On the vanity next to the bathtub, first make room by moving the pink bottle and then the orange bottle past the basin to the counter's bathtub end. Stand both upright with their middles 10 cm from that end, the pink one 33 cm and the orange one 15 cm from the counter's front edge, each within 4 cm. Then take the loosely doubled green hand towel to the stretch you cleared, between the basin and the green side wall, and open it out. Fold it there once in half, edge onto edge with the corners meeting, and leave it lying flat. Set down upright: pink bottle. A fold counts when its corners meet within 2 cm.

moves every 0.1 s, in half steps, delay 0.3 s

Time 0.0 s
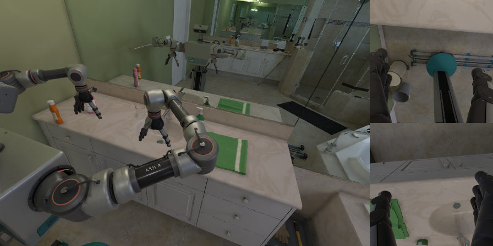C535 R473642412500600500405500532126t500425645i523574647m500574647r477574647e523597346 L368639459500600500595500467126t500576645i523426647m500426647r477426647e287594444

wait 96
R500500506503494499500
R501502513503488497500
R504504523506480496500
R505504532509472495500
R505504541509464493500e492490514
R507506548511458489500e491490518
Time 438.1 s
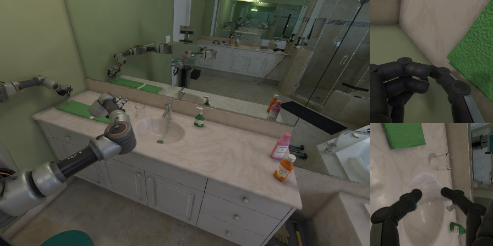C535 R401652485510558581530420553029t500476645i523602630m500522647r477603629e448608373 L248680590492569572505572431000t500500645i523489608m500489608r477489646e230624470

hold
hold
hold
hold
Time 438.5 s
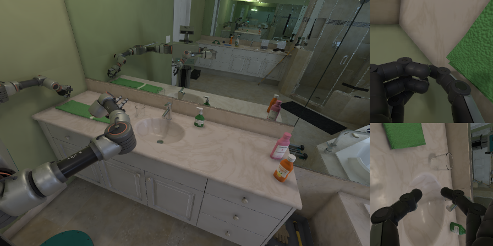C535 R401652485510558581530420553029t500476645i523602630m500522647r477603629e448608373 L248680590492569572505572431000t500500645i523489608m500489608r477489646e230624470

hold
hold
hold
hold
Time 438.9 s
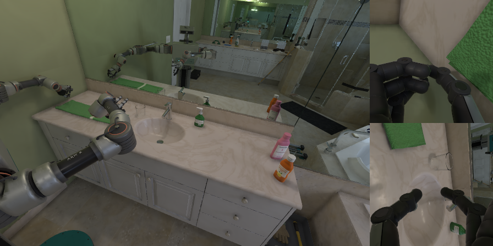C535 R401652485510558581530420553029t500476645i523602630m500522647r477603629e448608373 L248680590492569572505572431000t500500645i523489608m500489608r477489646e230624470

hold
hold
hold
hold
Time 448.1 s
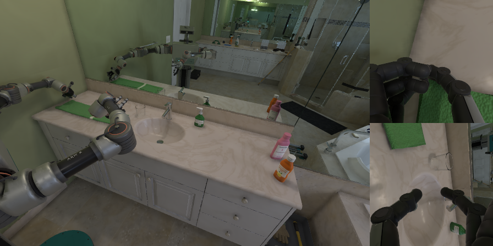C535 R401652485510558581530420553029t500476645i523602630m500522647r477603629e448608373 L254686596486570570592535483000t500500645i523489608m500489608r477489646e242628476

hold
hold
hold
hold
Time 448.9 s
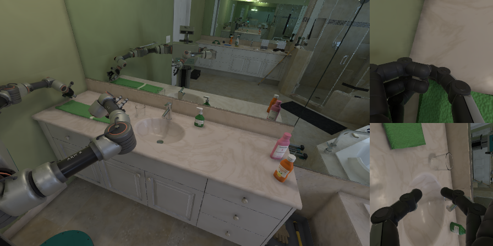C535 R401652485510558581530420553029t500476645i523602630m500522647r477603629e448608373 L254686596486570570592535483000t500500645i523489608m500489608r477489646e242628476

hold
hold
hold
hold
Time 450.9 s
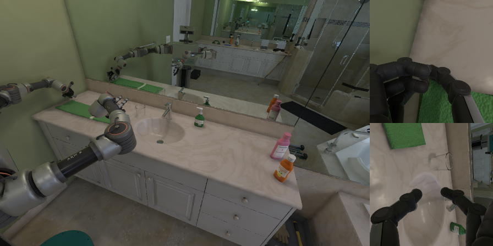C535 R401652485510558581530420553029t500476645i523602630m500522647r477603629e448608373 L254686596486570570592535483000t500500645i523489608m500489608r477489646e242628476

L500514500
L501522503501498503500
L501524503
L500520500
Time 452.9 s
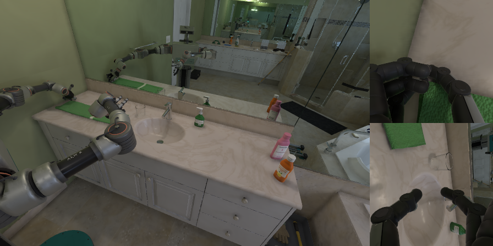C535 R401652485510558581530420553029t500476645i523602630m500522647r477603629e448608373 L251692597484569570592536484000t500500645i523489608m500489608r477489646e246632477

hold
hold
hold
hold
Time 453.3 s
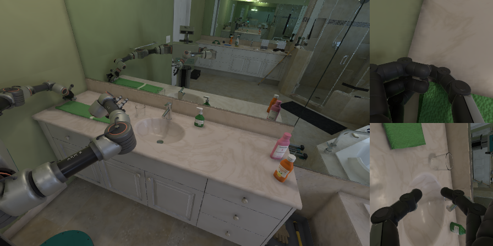C535 R401652485510558581530420553029t500476645i523602630m500522647r477603629e448608373 L251692597484569570592536484000t500500645i523489608m500489608r477489646e246632477

hold
hold
hold
hold
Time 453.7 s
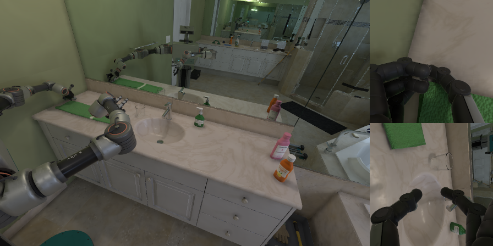C535 R401652485510558581530420553029t500476645i523602630m500522647r477603629e448608373 L251692597484569570592536484000t500500645i523489608m500489608r477489646e246632477

hold
hold
hold
hold
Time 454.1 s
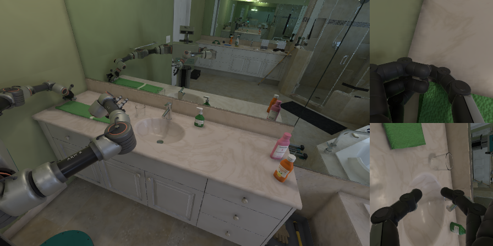C535 R401652485510558581530420553029t500476645i523602630m500522647r477603629e448608373 L251692597484569570592536484000t500500645i523489608m500489608r477489646e246632477

hold
hold
hold
hold
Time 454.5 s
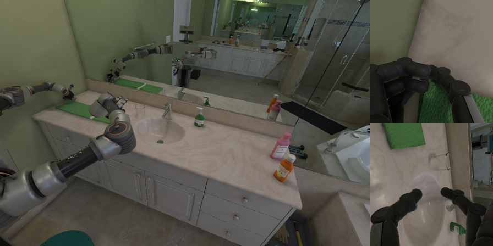C535 R401652485510558581530420553029t500476645i523602630m500522647r477603629e448608373 L251692597484569570592536484000t500500645i523489608m500489608r477489646e246632477

hold
hold
hold
hold
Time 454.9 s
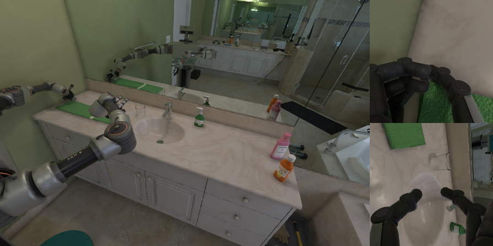C535 R401652485510558581530420553029t500476645i523602630m500522647r477603629e448608373 L251692597484569570592536484000t500500645i523489608m500489608r477489646e246632477

hold
hold
hold
hold
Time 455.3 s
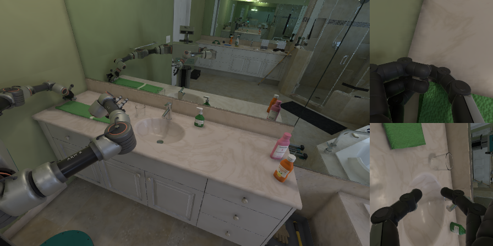C535 R401652485510558581530420553029t500476645i523602630m500522647r477603629e448608373 L251692597484569570592536484000t500500645i523489608m500489608r477489646e246632477

hold
hold
hold
hold
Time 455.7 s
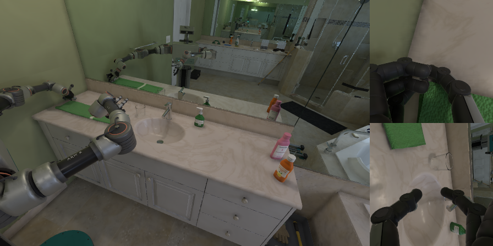C535 R401652485510558581530420553029t500476645i523602630m500522647r477603629e448608373 L251692597484569570592536484000t500500645i523489608m500489608r477489646e246632477

hold
hold
hold
hold
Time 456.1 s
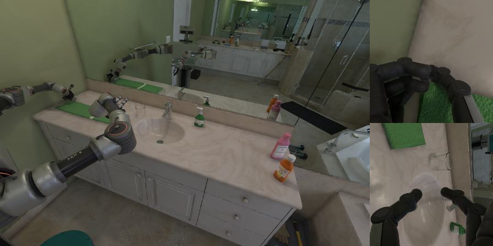C535 R401652485510558581530420553029t500476645i523602630m500522647r477603629e448608373 L251692597484569570592536484000t500500645i523489608m500489608r477489646e246632477

hold
hold
hold
hold
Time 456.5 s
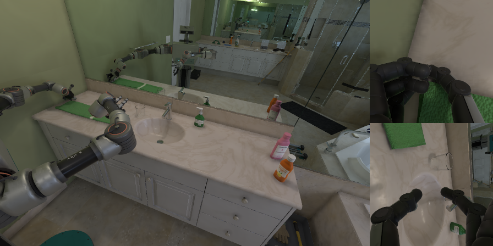C535 R401652485510558581530420553029t500476645i523602630m500522647r477603629e448608373 L251692597484569570592536484000t500500645i523489608m500489608r477489646e246632477

hold
hold
hold
hold
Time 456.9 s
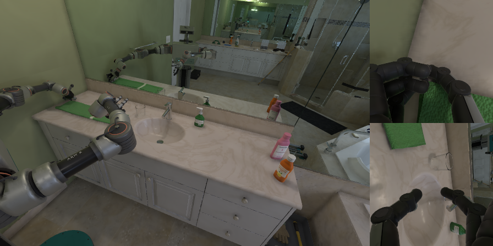C535 R401652485510558581530420553029t500476645i523602630m500522647r477603629e448608373 L251692597484569570592536484000t500500645i523489608m500489608r477489646e246632477

hold
hold
hold
hold
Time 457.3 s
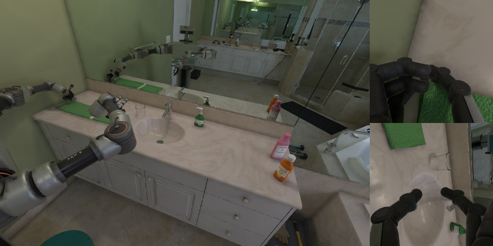C535 R401652485510558581530420553029t500476645i523602630m500522647r477603629e448608373 L251692597484569570592536484000t500500645i523489608m500489608r477489646e246632477

hold
hold
hold
hold
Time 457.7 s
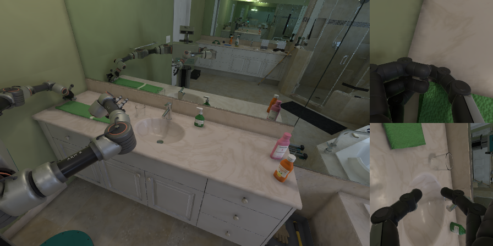C535 R401652485510558581530420553029t500476645i523602630m500522647r477603629e448608373 L251692597484569570592536484000t500500645i523489608m500489608r477489646e246632477

hold
hold
hold
hold
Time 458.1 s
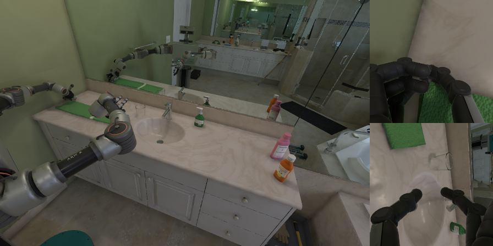C535 R401652485510558581530420553029t500476645i523602630m500522647r477603629e448608373 L251692597484569570592536484000t500500645i523489608m500489608r477489646e246632477

hold
hold
hold
hold
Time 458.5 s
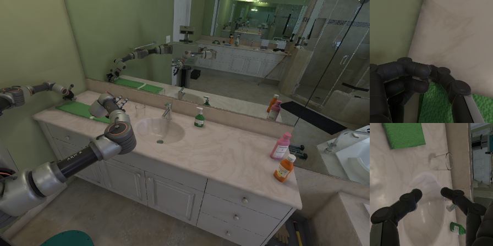C535 R401652485510558581530420553029t500476645i523602630m500522647r477603629e448608373 L251692597484569570592536484000t500500645i523489608m500489608r477489646e246632477

hold
hold
hold
hold
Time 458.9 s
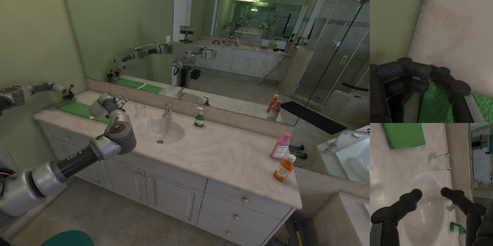C535 R401652485510558581530420553029t500476645i523602630m500522647r477603629e448608373 L251692597484569570592536484000t500500645i523489608m500489608r477489646e246632477

hold
hold
hold
hold
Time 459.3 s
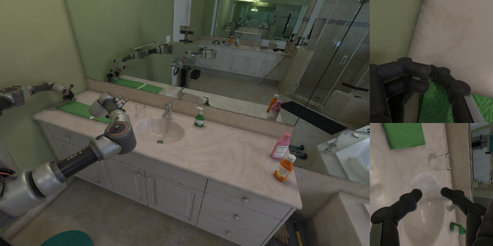C535 R401652485510558581530420553029t500476645i523602630m500522647r477603629e448608373 L251692597484569570592536484000t500500645i523489608m500489608r477489646e246632477

hold
hold
L501496503
L503490508
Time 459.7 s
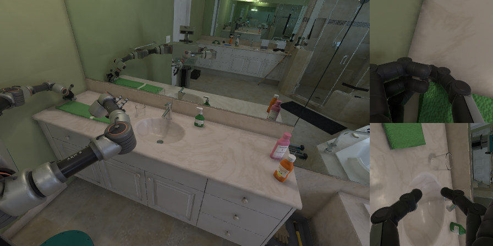C535 R401652485510558581530420553029t500476645i523602630m500522647r477603629e448608373 L251692597484569570592536484000t500500645i523489608m500489608r477489646e246632477

L510492513500502500500
L516496515
L518500514
L514502508
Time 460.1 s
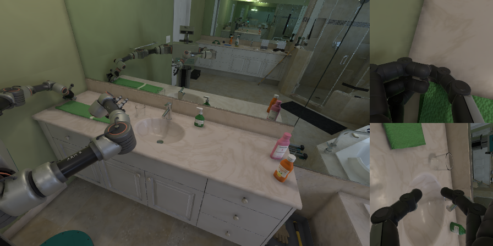C535 R401652485510558581530420553029t500476645i523602630m500522647r477603629e448608373 L251691598485569570592536484000t500500645i523489608m500489608r477489646e248632478

L509502504
hold
hold
hold
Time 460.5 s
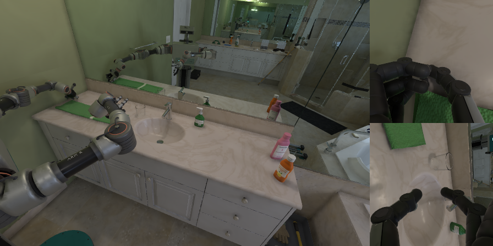C535 R401652485510558581530420553029t500476645i523602630m500522647r477603629e448608373 L255691601485569570592536484000t500500645i523489608m500489608r477489646e253633479

hold
hold
hold
hold
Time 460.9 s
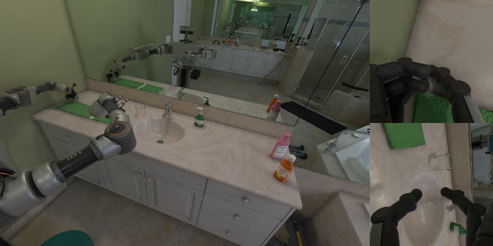C535 R401652485510558581530420553029t500476645i523602630m500522647r477603629e448608373 L255691601485569571592536484000t500500645i523489608m500489608r477489646e253633479

hold
hold
hold
hold
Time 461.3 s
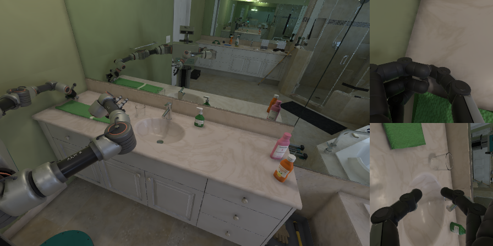C535 R401652485510558581530420553029t500476645i523602630m500522647r477603629e448608373 L255691601485569571592536484000t500500645i523489608m500489608r477489646e253633479

hold
hold
hold
hold
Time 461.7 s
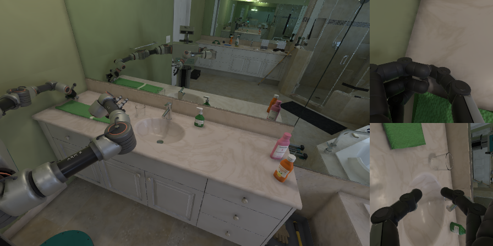C535 R401652485510558581530420553029t500476645i523602630m500522647r477603629e448608373 L255691601485569571592536484000t500500645i523489608m500489608r477489646e253633479

hold
hold
hold
hold
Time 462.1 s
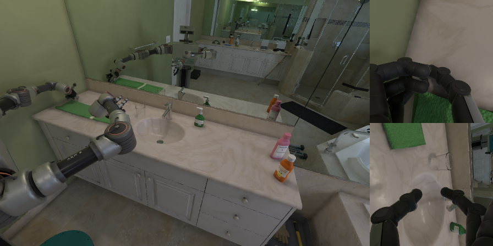C535 R401652485510558581530420553029t500476645i523602630m500522647r477603629e448608373 L255691601485569571592536484000t500500645i523489608m500489608r477489646e253633479

hold
hold
hold
hold
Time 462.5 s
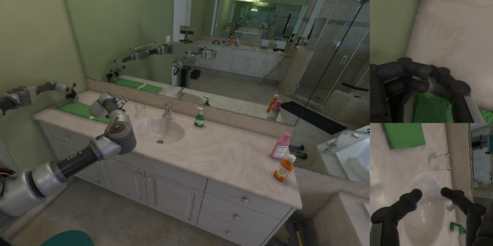C535 R401652485510558581530420553029t500476645i523602630m500522647r477603629e448608373 L255691601485569571592536484000t500500645i523489608m500489608r477489646e253633479

hold
hold
hold
hold
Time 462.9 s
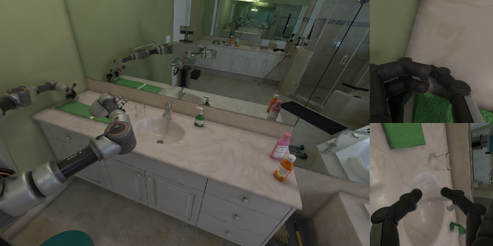C535 R401652485510558581530420553029t500476645i523602630m500522647r477603629e448608373 L255691601485569571592536484000t500500645i523489608m500489608r477489646e253633479

hold
hold
hold
hold
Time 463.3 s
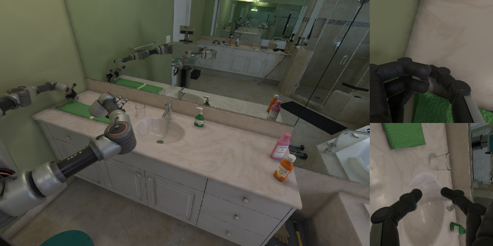C535 R401652485510558581530420553029t500476645i523602630m500522647r477603629e448608373 L255691601485569571592536484000t500500645i523489608m500489608r477489646e253633479

hold
hold
hold
hold
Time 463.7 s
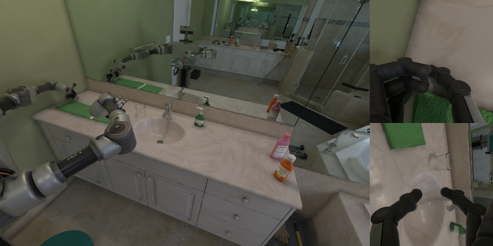C535 R401652485510558581530420553029t500476645i523602630m500522647r477603629e448608373 L255691601485569571592536484000t500500645i523489608m500489608r477489646e253633479

hold
hold
hold
hold
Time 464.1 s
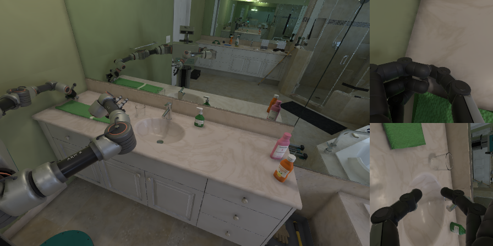C535 R401652485510558581530420553029t500476645i523602630m500522647r477603629e448608373 L255691601485569571592536484000t500500645i523489608m500489608r477489646e253633479

hold
hold
hold
hold
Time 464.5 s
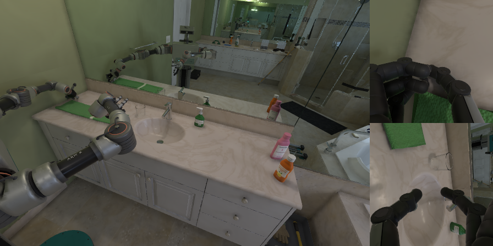C535 R401652485510558581530420553029t500476645i523602630m500522647r477603629e448608373 L255691601485569571592536484000t500500645i523489608m500489608r477489646e253633479

hold
hold
hold
hold
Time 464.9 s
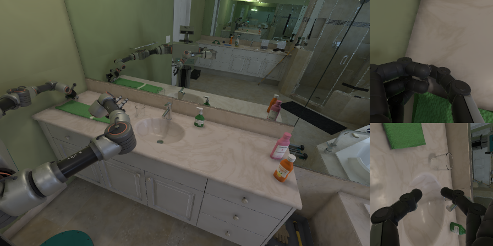C535 R401652485510558581530420553029t500476645i523602630m500522647r477603629e448608373 L255691601485569571592536484000t500500645i523489608m500489608r477489646e253633479

hold
hold
hold
hold
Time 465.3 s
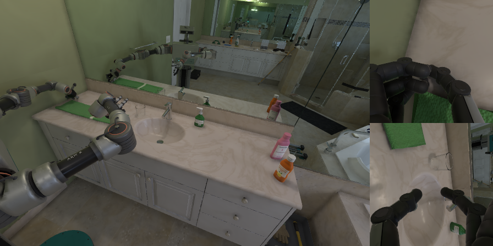C535 R401652485510558581530420553029t500476645i523602630m500522647r477603629e448608373 L255691601485569571592536484000t500500645i523489608m500489608r477489646e253633479

hold
hold
hold
hold
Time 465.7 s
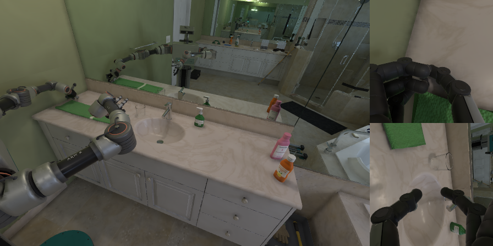C535 R401652485510558581530420553029t500476645i523602630m500522647r477603629e448608373 L255691601485569571592536484000t500500645i523489608m500489608r477489646e253633479

hold
hold
hold
hold
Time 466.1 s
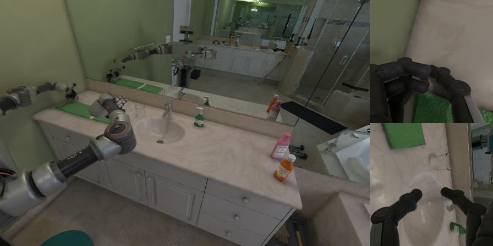C535 R401652485510558581530420553029t500476645i523602630m500522647r477603629e448608373 L255691601485569571592536484000t500500645i523489608m500489608r477489646e253633479

hold
hold
hold
hold
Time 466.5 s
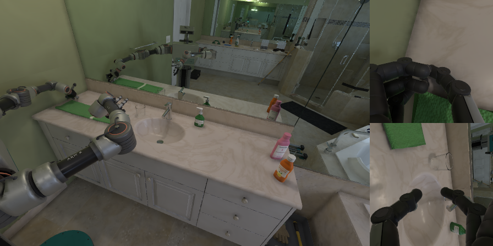C535 R401652485510558581530420553029t500476645i523602630m500522647r477603629e448608373 L255691601485569571592536484000t500500645i523489608m500489608r477489646e253633479

hold
hold
hold
hold
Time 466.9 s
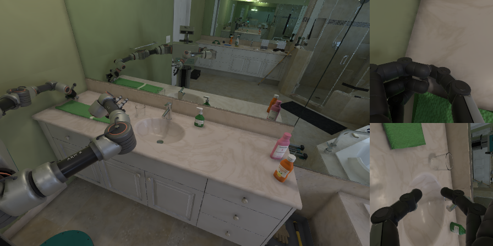C535 R401652485510558581530420553029t500476645i523602630m500522647r477603629e448608373 L255691601485569571592536484000t500500645i523489608m500489608r477489646e253633479

hold
hold
Lr500502491
Lr500501468
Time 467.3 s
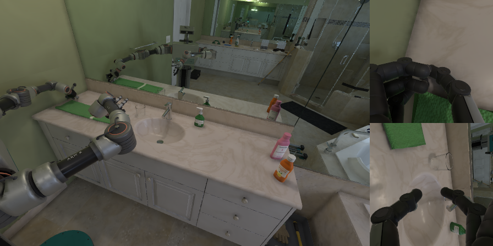C535 R401652485510558581530420553029t500476645i523602630m500522647r477603629e448608373 L255691601485569571592536484000t500500645i523489608m500489608r477489646e253633479

Lr500502467
Lr500497477
Lr500496489
Lr500496495
